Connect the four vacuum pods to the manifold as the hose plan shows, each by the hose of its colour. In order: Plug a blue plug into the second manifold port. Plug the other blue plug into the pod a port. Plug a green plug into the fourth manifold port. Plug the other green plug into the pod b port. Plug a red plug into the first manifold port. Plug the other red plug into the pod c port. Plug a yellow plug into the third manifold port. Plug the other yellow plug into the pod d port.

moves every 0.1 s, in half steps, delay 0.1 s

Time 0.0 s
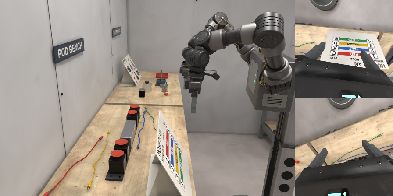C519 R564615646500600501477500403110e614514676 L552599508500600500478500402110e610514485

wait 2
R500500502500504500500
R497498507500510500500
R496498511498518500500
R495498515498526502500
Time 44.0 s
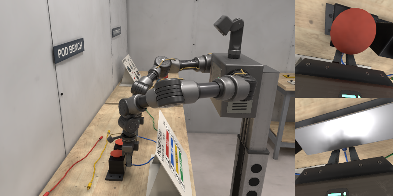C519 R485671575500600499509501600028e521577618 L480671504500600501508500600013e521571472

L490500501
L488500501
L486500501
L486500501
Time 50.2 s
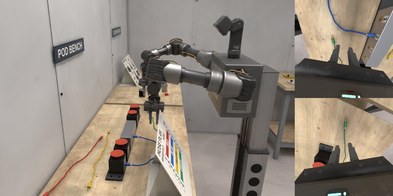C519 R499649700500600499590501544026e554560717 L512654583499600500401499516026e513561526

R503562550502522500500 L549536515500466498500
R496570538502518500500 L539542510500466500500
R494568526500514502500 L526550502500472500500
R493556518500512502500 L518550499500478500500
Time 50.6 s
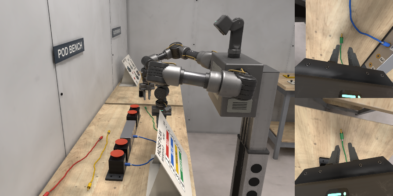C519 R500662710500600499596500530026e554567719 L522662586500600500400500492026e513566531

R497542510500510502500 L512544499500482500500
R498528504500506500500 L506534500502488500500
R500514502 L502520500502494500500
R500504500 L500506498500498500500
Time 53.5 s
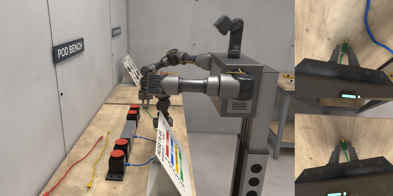C519 R497680711499600500598501518026e550579716 L524680587500600500402500480026e513581535

L500502498
L500504496
R500500500 L500504496
hold
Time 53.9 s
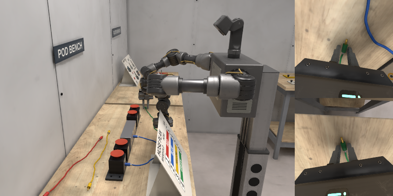C519 R498680711499600500598501518022e550579716 L524680587500600500402500480022e513581535

L500502498
hold
hold
R500500500500500500478 L500500500500500500478
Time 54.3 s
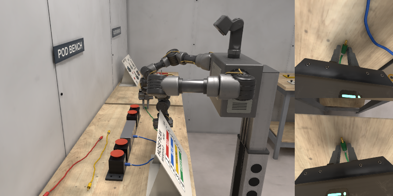C519 R498680711499600500598501518022e550579716 L524681587500600500402500480022e513582535

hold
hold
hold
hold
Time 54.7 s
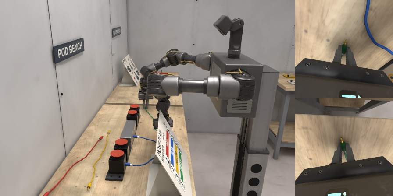C519 R498680711499600500598501518013e550579716 L524681587500600500402500480013e513582535

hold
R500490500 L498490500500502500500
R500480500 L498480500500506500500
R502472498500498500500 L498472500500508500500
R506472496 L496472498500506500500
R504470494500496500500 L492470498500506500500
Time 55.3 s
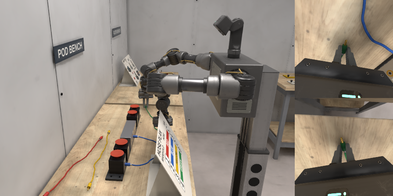C519 R498677711499600500598501519014e551578717 L523677587500600500401500484014e513579534

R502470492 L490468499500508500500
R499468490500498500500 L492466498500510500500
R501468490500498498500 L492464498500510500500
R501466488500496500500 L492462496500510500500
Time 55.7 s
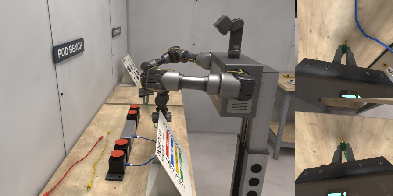C519 R498671709499600500598501520013e552574718 L522671587500600500401500489013e512574533

R501466486500496500500e502474500 L490462495498510500500
R503464484500496500500 L488464495498512500500
R503462482500496498500 L486464497500512500500
R505464480500494498500 L486468497500512500500
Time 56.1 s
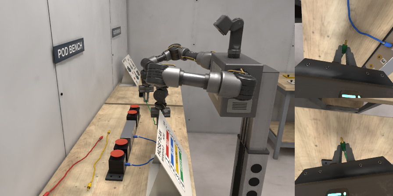C519 R498664707499600500597501523013e553569718 L520664586500600499400500496013e513567532

R503466476500492500500 L484468497500514500500
R502468474500490500500 L482466495500518500500e506466494
R500466472500486500500 L476464493500522502500
R502464464500482500500 L471464492500526500500
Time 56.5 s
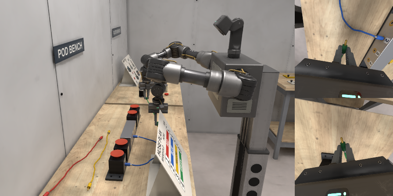C519 R499656702499600500596501529013e553565718 L516656585500600499400500508013e513561530

R501462454500480500500 L467464488500526500500
R501462444500480498500e487470483 L465466482500528500500
R496462438500480498500 L463466478500528500500
R496464434500480500500 L460466474500528500500
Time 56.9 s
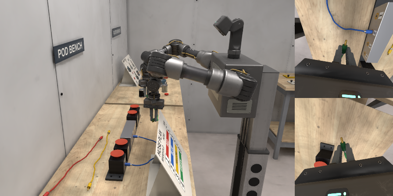C519 R499648693499600500591500542013e552560715 L509648583499600499404499528013e514554527

R496468430500480500500e478468469 L458466472500528500500
R498472430500480498500e476460463 L458466468500528500500
R498474428498480498500 L462468464500528500500
R497476424498478500500 L464474462500528502500
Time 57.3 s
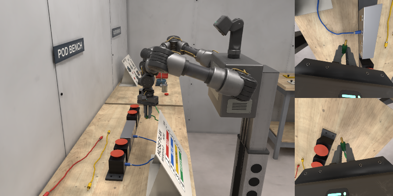C519 R498641678500600500584500555013e547553709 L500641577500600500412500547013e515548522

R497480424500478500500 L468482464500530502500
R496486426500478500500e471480456 L478488463500530500500
R496494426500478500500 L486494461500530500500
R493498424500478500500 L490500459500530500500
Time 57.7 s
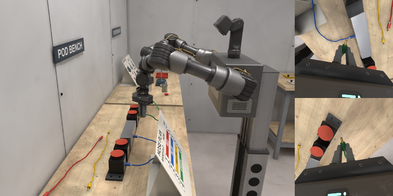C519 R498637664500600500575500566013e541549700 L494637570499600500423499563013e516544516

R493502420498478500500 L489502457500530500500
R493502418498478500500 L491504452500528500500e506490468
R497504416500476500500 L493506448500528500500
R497506412500476500500 L493508446500528500500
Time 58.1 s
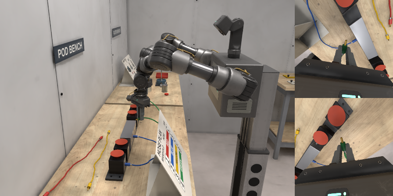C519 R496637646500600500562500579013e534548689 L491637560499600500441499580013e517542509

R495510412500476500500 L489508447500530500500
R495510418500476500500e474500431 L489508449500530500500
R497510422498478500500 L491510450498528500500
R496510426498478500500 L493512452498528500500
